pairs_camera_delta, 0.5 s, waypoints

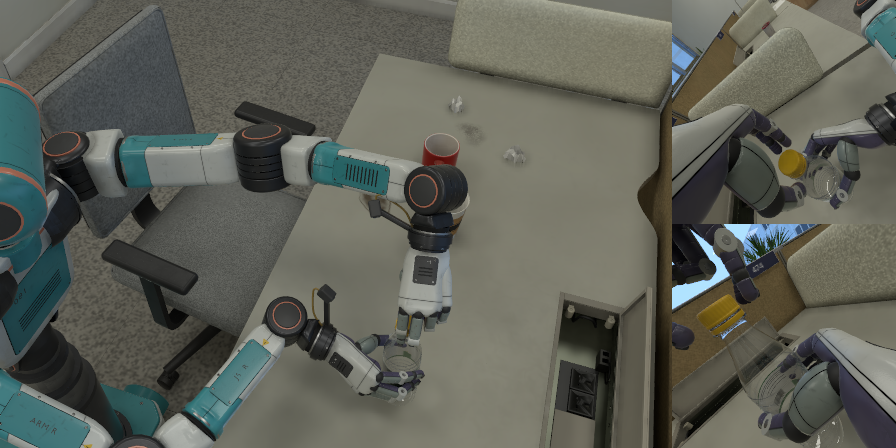R 122 232 1134, 89 2 45, 30 72 -62, 52, tips 15 10 123, 22 76 123, 4 79 122, -12 79 120, -28 77 107. L 113 153 1051, -1 66 75, 14 -74 65, 46, tips 15 -17 122, 24 -78 123, 6 -78 123, -9 -32 78, -18 -32 70. Camera 1106, 1 -66 -75

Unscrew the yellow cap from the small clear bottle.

R: position x=+0 y=+1 z=+2 rotation rx=-0.1 ry=-0.1 rz=+0.1 grip=-15 thumb thumb_x=-2 thumb_y=+23 thumb_z=-5 index index_x=-1 index_y=-19 index_z=-3 middle middle_x=+0 middle_y=-3 middle_z=+0 ring ring_x=+0 ring_y=-6 ring_z=-1 little little_x=+0 little_y=-4 little_z=+1 | L: position x=-4 y=+0 z=+1 grip=-35 thumb thumb_x=+0 thumb_y=-14 thumb_z=+0 index index_x=+0 index_y=+16 index_z=+0 middle middle_x=+0 middle_y=+16 middle_z=+0 ring ring_x=+0 ring_y=+0 ring_z=-1 little little_x=+1 little_y=+0 little_z=+0
